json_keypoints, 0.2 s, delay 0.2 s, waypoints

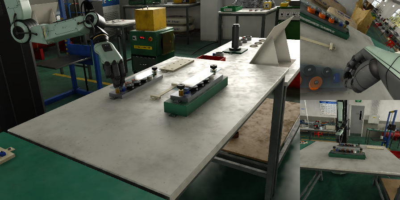R 542 130 62, 1 1 -100, 93 -37 0, 17, tips 20 37 148, 32 73 150, 8 72 149, -13 51 68. Base. Camera 1419 -637 435, -63 69 -37, 75 65 -6
{"arm": {"points": [541.8, 129.5, 182.4, 525.2, 137.0, 62.3, 559.6, 123.4, 62.4], "thumb": [19.5, 36.7, 148.5], "index": [31.6, 73.4, 149.9], "middle": [7.6, 72.3, 149.4], "ring": [-13.3, 50.9, 67.6]}, "base": [0.0, 0.0, 0.000]}

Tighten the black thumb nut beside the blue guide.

{"arm": {"points": [542.7, 129.7, 183.4, 536.0, 139.2, 63.4, 550.2, 122.0, 63.4], "thumb": [21.8, 52.8, 143.7], "index": [29.8, 65.3, 147.3], "middle": [8.2, 66.4, 147.0], "ring": [-13.3, 50.1, 68.5]}, "base": [0.3, 0.0, 0.000]}
